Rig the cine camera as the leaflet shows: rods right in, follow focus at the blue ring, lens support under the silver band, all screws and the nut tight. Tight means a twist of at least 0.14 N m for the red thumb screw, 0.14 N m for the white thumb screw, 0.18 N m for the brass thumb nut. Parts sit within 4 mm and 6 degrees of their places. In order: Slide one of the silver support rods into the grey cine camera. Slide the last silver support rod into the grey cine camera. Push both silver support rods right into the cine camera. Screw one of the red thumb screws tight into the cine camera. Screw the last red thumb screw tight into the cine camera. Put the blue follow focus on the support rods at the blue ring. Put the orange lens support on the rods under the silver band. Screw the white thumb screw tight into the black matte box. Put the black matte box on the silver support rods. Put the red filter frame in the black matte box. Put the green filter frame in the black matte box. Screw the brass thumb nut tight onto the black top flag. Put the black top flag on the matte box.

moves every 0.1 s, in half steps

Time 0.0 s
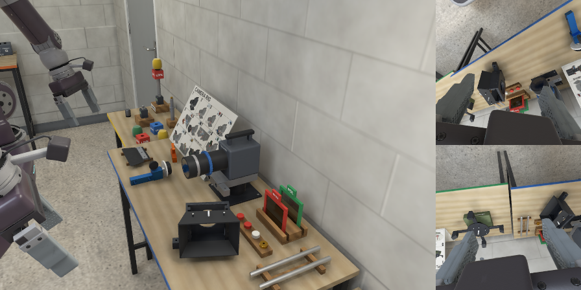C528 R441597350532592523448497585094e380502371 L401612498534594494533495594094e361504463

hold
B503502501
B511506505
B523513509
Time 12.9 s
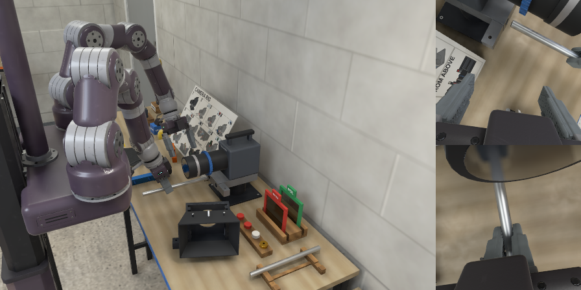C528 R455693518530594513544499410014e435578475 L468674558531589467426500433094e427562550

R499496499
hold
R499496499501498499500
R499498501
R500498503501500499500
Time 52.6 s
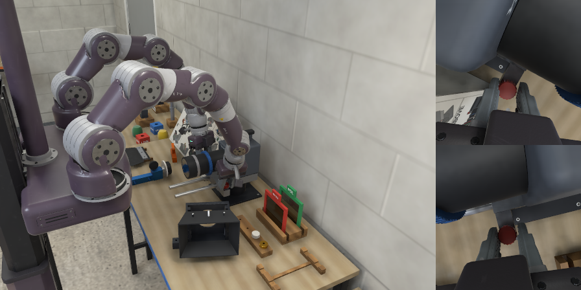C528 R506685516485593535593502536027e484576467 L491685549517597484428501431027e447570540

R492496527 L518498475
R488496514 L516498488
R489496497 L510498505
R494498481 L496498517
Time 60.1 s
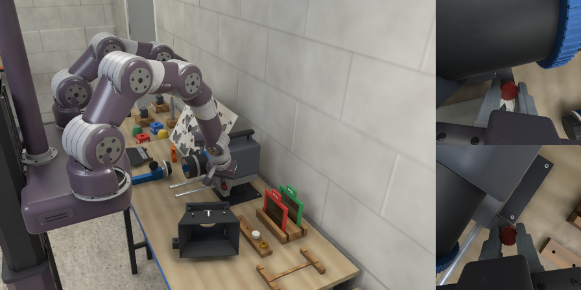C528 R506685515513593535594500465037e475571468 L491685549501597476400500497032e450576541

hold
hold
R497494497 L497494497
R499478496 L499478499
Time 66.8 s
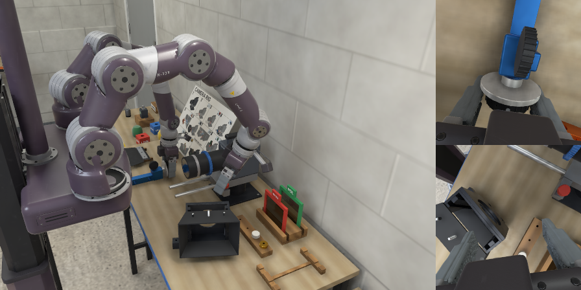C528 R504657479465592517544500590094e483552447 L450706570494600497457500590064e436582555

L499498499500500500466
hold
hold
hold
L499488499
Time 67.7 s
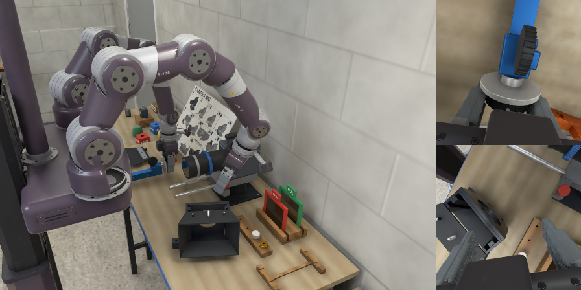C528 R504657479465592517544500590094e483552447 L450699569495600498459500591055e435574552

L484456409497540500500
L480460386497550500500
L479460376496558498500
Re501500501 L477460372494560497500e495458412
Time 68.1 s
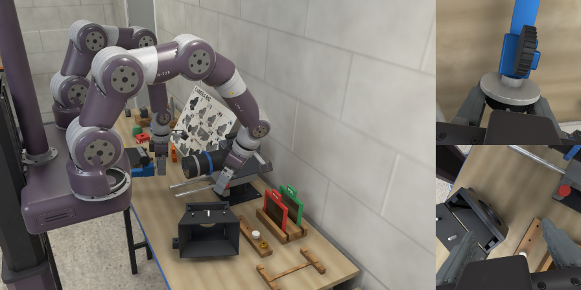C528 R504657479465592517544500590094e483552447 L446689545496600499495501600055e437562539

L477462372496560498500e486464402
L486470372497562500500e495472399
L501478374497564500500e505482398
L520490379499564501500e516496402
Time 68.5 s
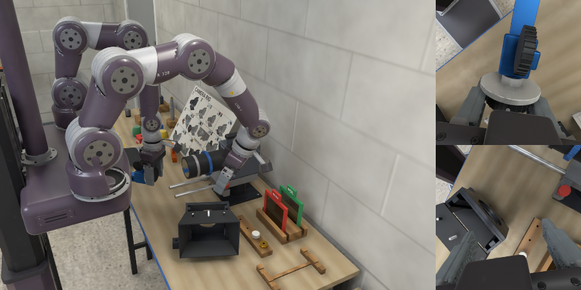C528 R504657479465592517544500590094e483552448 L444682518498600500540501592055e436555516

L539502386498564504500
L556512392500564503500
L564520398503560500500
L565522411504554499500
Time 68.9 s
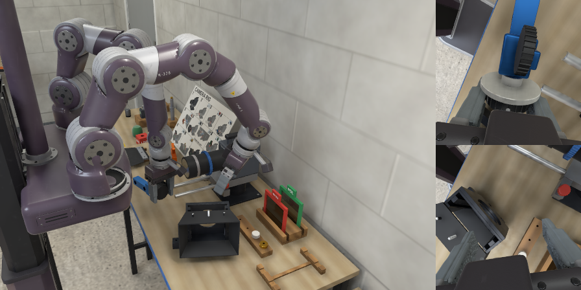C528 R504657479465592517544500590094e483552448 L455685494497600503577501564055e441560496

L558520428504544499500
L550518451503530500500
L544514476501516499500
L530506494
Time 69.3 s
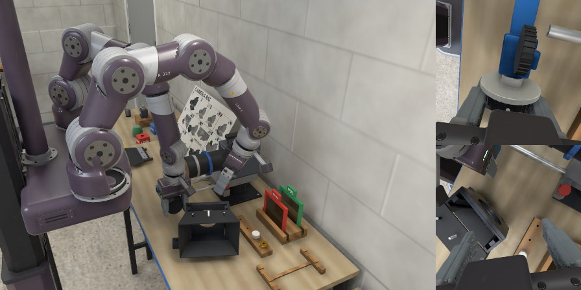C528 R504657479465592517544500590094e483552448 L466690483498600506590500544055e445566488

L514500501
hold
hold
L497496500501502501500
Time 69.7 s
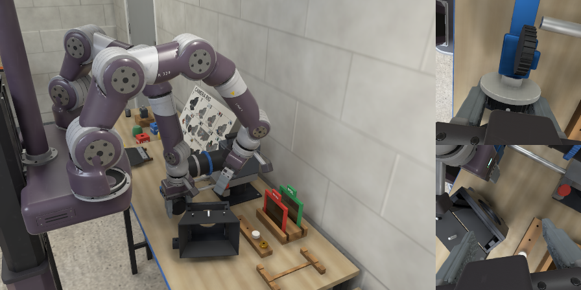C528 R504657479465592517544500590094e483552448 L468690483498600505590499544055e446567488

hold
hold
hold
L500498503503500500500
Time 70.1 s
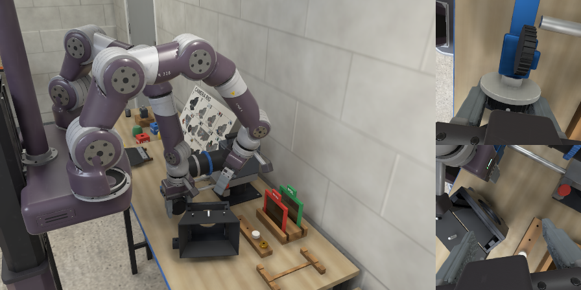C528 R504657479465592517544500590094e483552448 L468690483498600506590499543055e446567488

L501498504
L501498504506500500500
L503496503
hold
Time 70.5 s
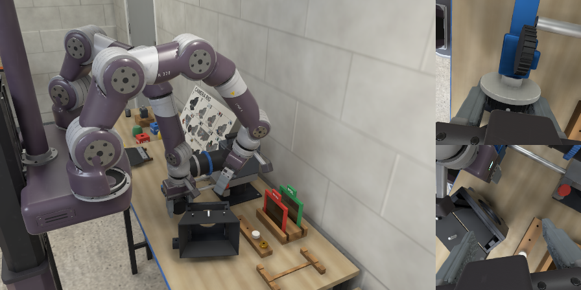C528 R504657479465592517544500590094e483552448 L469690484498600508590499543055e446568488

hold
hold
L497496503501500501500
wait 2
L500498500
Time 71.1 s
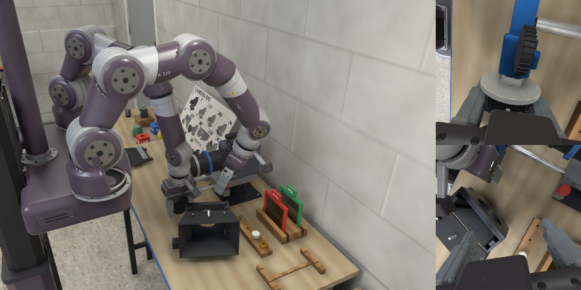C528 R504657479465592517544500590094e483552448 L469690484497600508590499543055e446568488

hold
L500496503
L503496503
L506496503
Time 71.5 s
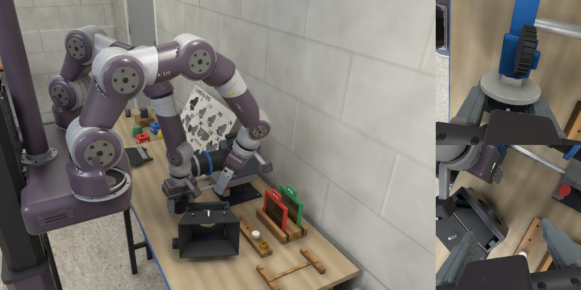C528 R504657479465592517544500590094e483552448 L470690484497600508590499543055e446568488

L508496506
L508496506
hold
hold
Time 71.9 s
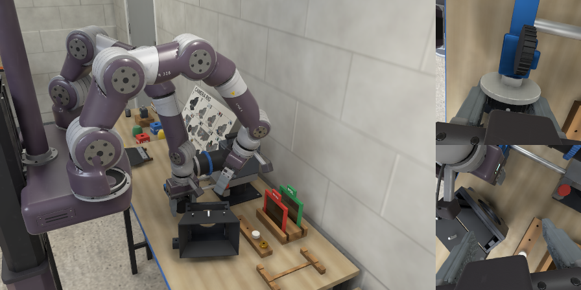C528 R504657479465592517544500590094e483552448 L471690485497600508590499543055e447568489

hold
R501492486500504500500
R504486469501510501500
R509480448503516503500
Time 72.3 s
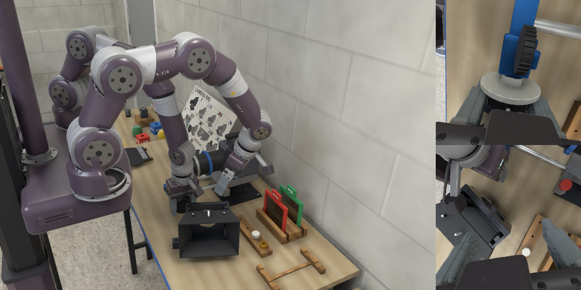C528 R505655474465592520548500588094e483551445 L471690485497600508590499543055e447568489

R514474433503520506500 L501496501
R518472424504520507500 L514496506
R516472429504520507500 L526496514
R512478445503516506500 L536496519
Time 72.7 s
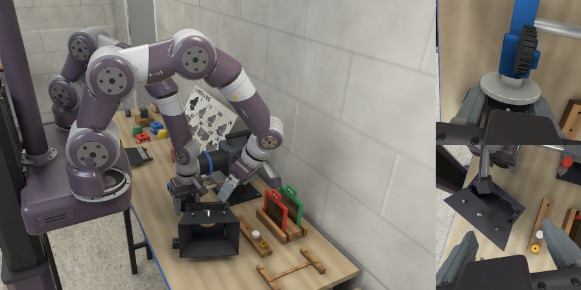C528 R509650459464589528561499579094e484547434 L475690487497600508590499543055e449569490

R507486464500510503500 L541496522
R502492482 L543496523
Re513492496 L543494523
R496498501500500500500 L541494522
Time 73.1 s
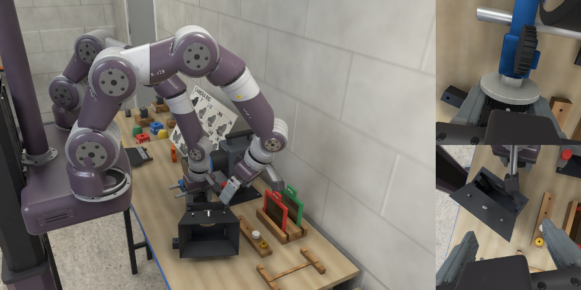C528 R510648456465589529563500577094e486545431 L485690492497600508590499543055e453571494

L541494522
R497498500 L541494522503500500500
L543494520
L544494522
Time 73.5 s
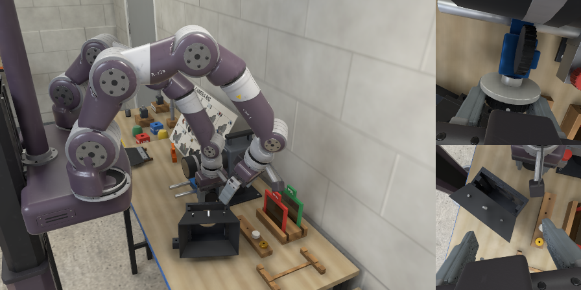C528 R510649456465589529564500577094e486545431 L495690496496600508590500543055e456575497

L543494520
L535494517
L526492514
L518492508501500499500
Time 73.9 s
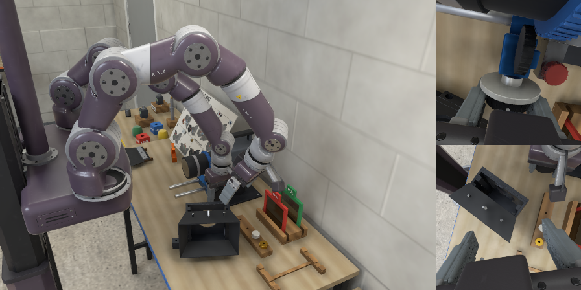C528 R510649456465589529563500577094e486545431 L502690500497600508590499543055e459578500

L513494505
hold
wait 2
L497496500
hold
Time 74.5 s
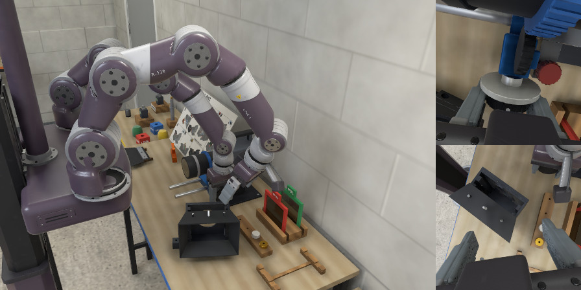C528 R510649456464589529563500577094e486545431 L503690500497600508590499543055e460579500

hold
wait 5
L497498500500500500514
L497498500500500500510
hold
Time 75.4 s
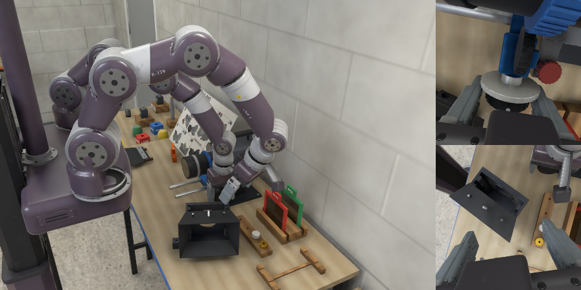C528 R510649456464589529563500577094e486545431 L503690500497600508590499543065e460579500

hold
L499494501
L500478500
Re507496502 L500458497e497490500
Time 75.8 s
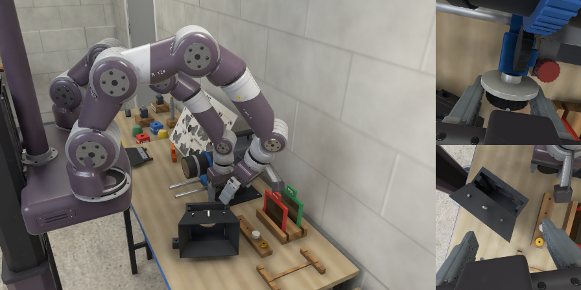C528 R510649456464589529563500577094e486545431 L503688500497600509590499543065e460577500

L499436496
L492424494500502500500
L474436489499514496500
L457454482498530489500
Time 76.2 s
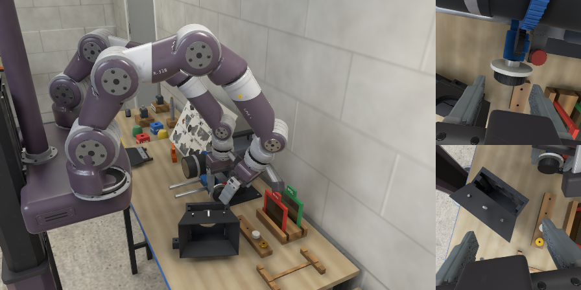C528 R510649456464589529563500577094e487544431 L502675498499600508592497539065e454566499

L439466477492544483500
L425470474490552480469
L412472475493560474500
L406472480497564473500
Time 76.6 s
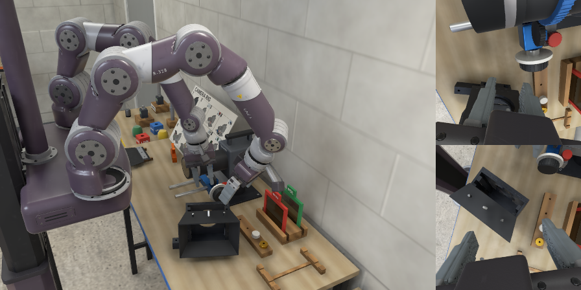C528 R510649456464589530563500577094e487544431 L487668493518598500598482504034e439552499

L408476500505556476500
L416482520509546481500
L435492524509532486500
L459500524506518495500
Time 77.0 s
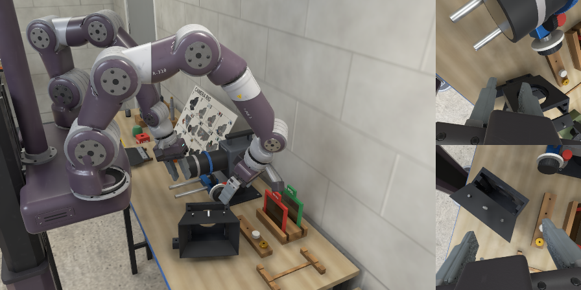C528 R510648456464589529563500577094e487544431 L470663495533594496590468469034e419547502

L475502517501510499500
L482502519504506499500e497494508
Re497504500 L483500523507504499500e503492506
Re497504500 L478500526507504499500e507490507
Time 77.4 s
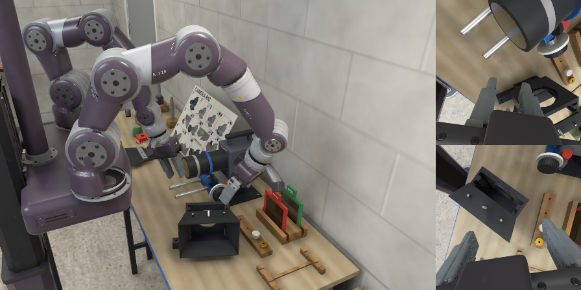C528 R510649456464589529563500577094e486545431 L466664500534594497587468463034e418546504

Re499502499 L480498526506504497500e505492509
Re499504499 L479502525506504497500e502496509
L477502532507504496500
L465504565513506496500
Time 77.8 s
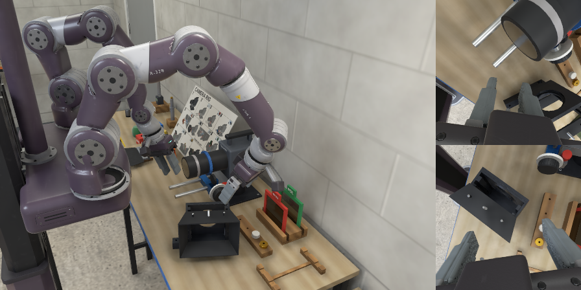C528 R510649456464589529563500577094e486545431 L462664506536593501585467459034e418545506

L449508598520508495500
L444514616527508497500
L446518622530506500500
L452522625532506503500
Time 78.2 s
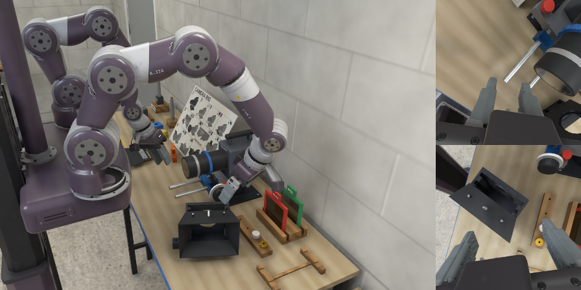C528 R510648456465589530563500577094e486545431 L452667529538591513582473449034e416546516

L458524625534506507500
L463530626532508511500
L469532626529510511500
L472532623525512507500
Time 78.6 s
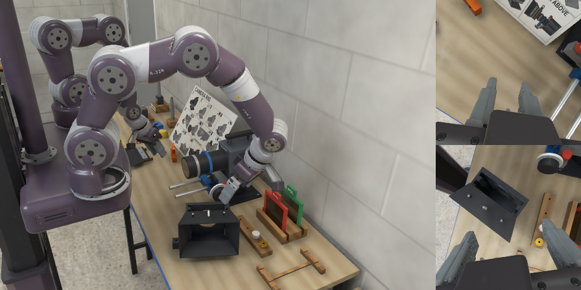C528 R510649456465589530564500577094e486545431 L445673553535589528579488440034e415554530

L476532622522514504500
L481532610518514502500
L486530591514514501500
L494526562
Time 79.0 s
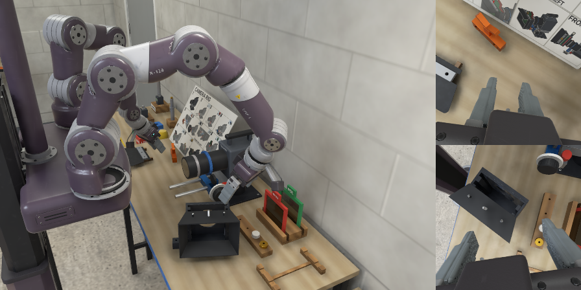C528 R510648456465589529564500577094e486545431 L441681579538585536571499429034e411564544

L501524534506502500500
L505514514
hold
hold
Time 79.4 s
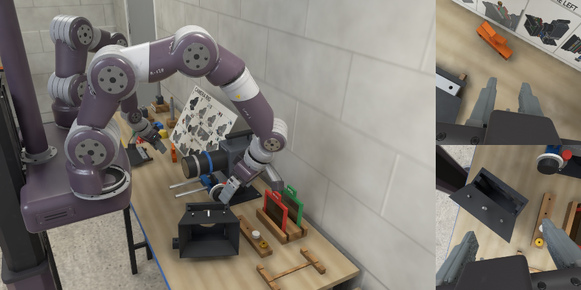C528 R510648456465589529563500577094e486545431 L442685584538584538570500429034e411568547

hold
B500501500
B500510500
B500524500
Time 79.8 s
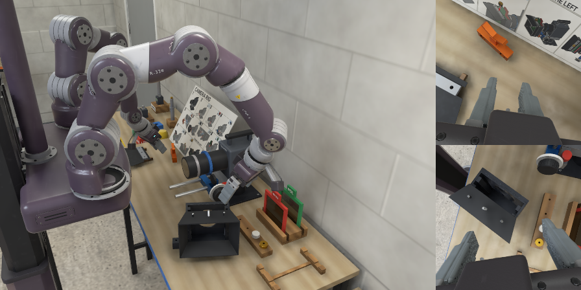C528 R510649456464589530563500577094e485545432 L442685584538584538570501429034e411568549

B500536500
B500539500
B500533501
Re511498501 B500518501
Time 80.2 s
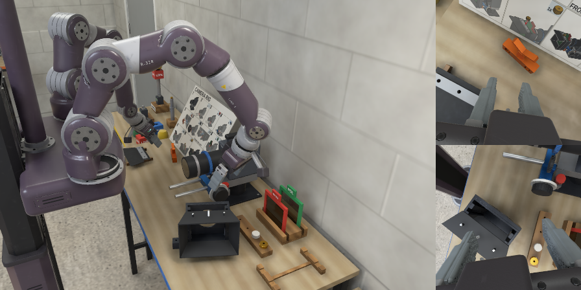C528 R502648473465589529563500577094e478545446 L434686600538585538570500429034e404568562

hold
hold
hold
hold
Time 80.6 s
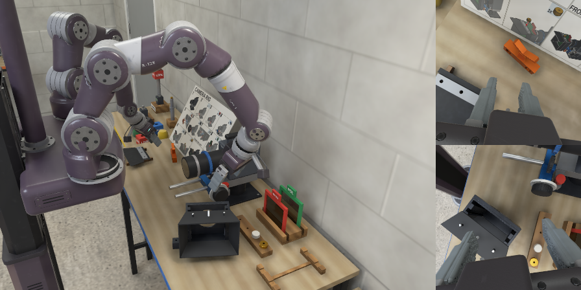C528 R503649471464588530563500577094e479545446 L434684598538584538570501429034e403568563

hold
hold
hold
hold
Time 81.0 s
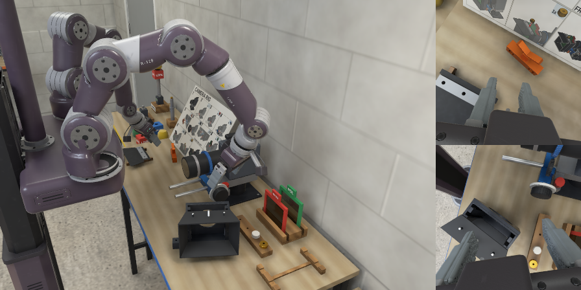C528 R502648473464589529563500577094e478544447 L434685600538584538570500429034e403568563

L503484494500496500500
Re500502500 L506476495497492500500e511476501
L510484493487486498500
L516498488478480496500
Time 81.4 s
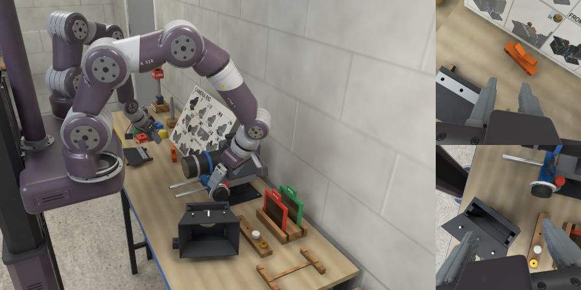C528 R502648472464589529563500577094e478544447 L435682599536585538573499432034e405565563

L523506484472472499500
L528510480469464504500
L525510480474464507500
L522508483483466511500
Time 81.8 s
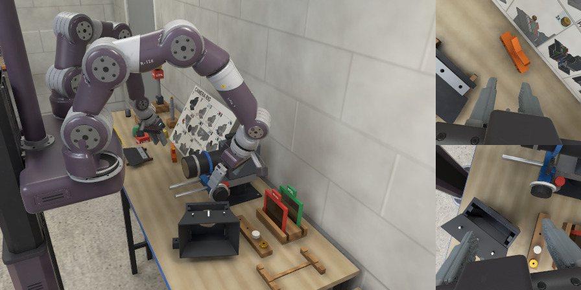C528 R502649472465589529563500577094e478545447 L441684595527593526588487455034e413564564

Re500502500 L522506483487468512500e539504489
L526506481490470509500
L529508484497468511500
L526508490505466514500
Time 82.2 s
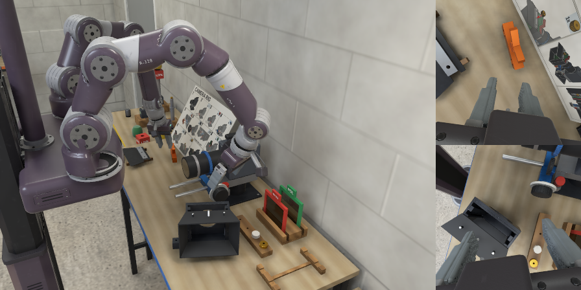C528 R502648472465589529563500577094e478545447 L445686592514596524597492475034e426563566

L523506490511464515500
L526504490521462511500
L529504490529462508500
L526502490531466504500
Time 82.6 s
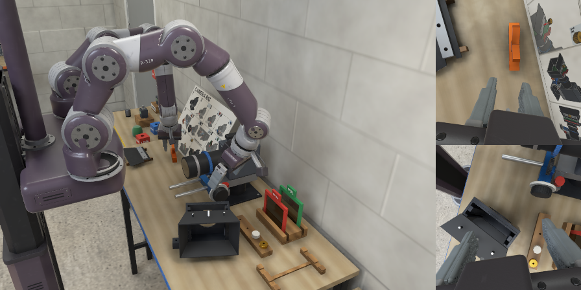C528 R502649472465589529563500577094e478544447 L451688590494592538600504505034e443566561

L520500492528474498500
L516500496523484495500
L510500499516490496500
L504500499509494498500
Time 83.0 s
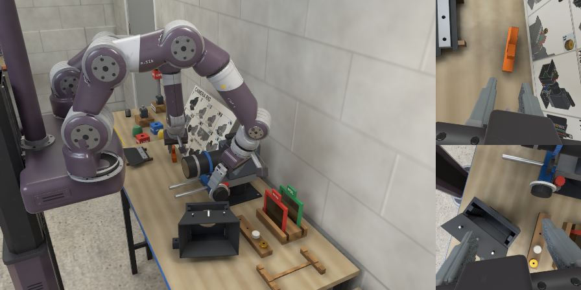C528 R502649472464589529563500577094e478545447 L455689588489585551598501519034e449571553

hold
hold
L495510510
L491524519500502500500
